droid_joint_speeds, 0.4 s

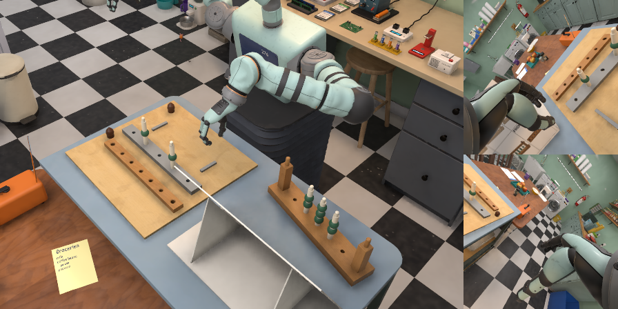R joints 54 139 -19 113 148 -74 40, 411 -375 293, 0 0 -100, 100 0 0, 81, tips 13 -10 103, 18 89 104, 3 90 105. L joints 102 84 -61 112 111 -95 79, 543 248 198, -1 1 -100, -100 6 1, 30, tips 13 -18 105, 18 -61 105, 3 -60 105. Torso joints 159. Base. Camera 1132 942 993, -50 -53 -69, -75 66 4

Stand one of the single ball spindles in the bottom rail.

[0.00, 0.00, 0.00, 0.00, 0.00, 0.00, 0.00, 0.00, 0.000, 0.000, 0.000, 0.000, 0.000, 0.000, 0.000, 0.000, 0.000, 0.20, -0.61, -0.15, -0.32, -0.14, -0.19, 0.37, 0.63, 0.000, 0.000, 0.000, 0.000, 0.000, 0.000, 0.000, 0.000, 0.000, 0.000, 0.000, 0.000, 0.000]
